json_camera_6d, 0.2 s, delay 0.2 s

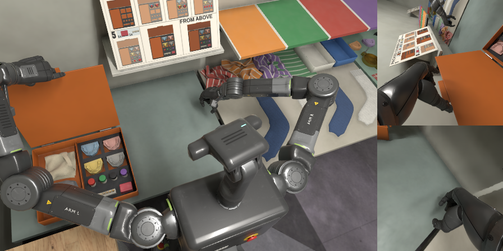R 88 -82 1227, -3 59 81, -71 -58 39, 25, tips 14 19 124, 15 74 125, 6 44 74, -10 40 66, -21 39 59. L -469 -155 875, -29 -7 96, -92 30 -25, 66, tips 15 9 124, 15 -102 125, 6 -44 75, -10 -40 66, -22 -39 60. Base. Camera 1901, 7 -51 -86
{"right": {"position": [0.088, -0.082, 1.227], "rotation": [-0.701, 0.562, -0.440, -0.713, -0.580, 0.395], "gripper": 0.025, "thumb": [0.014, 0.019, 0.124], "index": [0.015, 0.074, 0.125], "middle": [0.006, 0.044, 0.074], "ring": [-0.010, 0.040, 0.066], "little": [-0.021, 0.039, 0.059]}, "left": {"position": [-0.469, -0.155, 0.875], "rotation": [0.272, 0.950, 0.156, -0.919, 0.304, -0.251], "gripper": 0.066, "thumb": [0.015, 0.009, 0.124], "index": [0.015, -0.102, 0.125], "middle": [0.006, -0.044, 0.075], "ring": [-0.010, -0.040, 0.066], "little": [-0.022, -0.039, 0.060]}, "base": [0.000, 0.000, 0.000]}

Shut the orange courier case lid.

{"right": {"position": [0.088, -0.082, 1.227], "rotation": [-0.701, 0.561, -0.441, -0.713, -0.580, 0.395], "gripper": 0.025, "thumb": [0.014, 0.019, 0.124], "index": [0.015, 0.075, 0.125], "middle": [0.006, 0.044, 0.075], "ring": [-0.010, 0.040, 0.066], "little": [-0.021, 0.040, 0.059]}, "left": {"position": [-0.467, -0.178, 0.879], "rotation": [0.220, 0.962, 0.165, -0.940, 0.254, -0.228], "gripper": 0.066, "thumb": [0.015, 0.008, 0.124], "index": [0.015, -0.102, 0.125], "middle": [0.006, -0.043, 0.074], "ring": [-0.010, -0.040, 0.066], "little": [-0.021, -0.039, 0.060]}, "base": [0.000, 0.000, 0.000]}
